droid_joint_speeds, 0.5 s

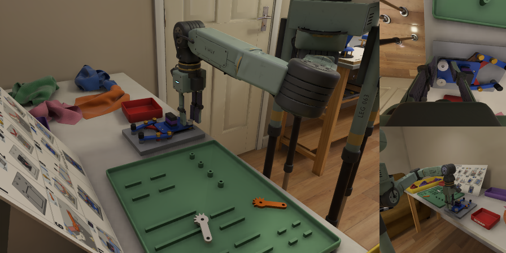R joints -21 96 77 127 77 97 -3, 498 -255 57, 0 0 -100, 97 -25 0, 33. Torso joints 590. Camera 1118 265 436, -68 -57 -45, -64 76 1

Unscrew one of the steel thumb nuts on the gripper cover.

[0.00, -0.04, -0.02, 0.01, 0.02, 0.03, 2.09, 0.72, 0.000]
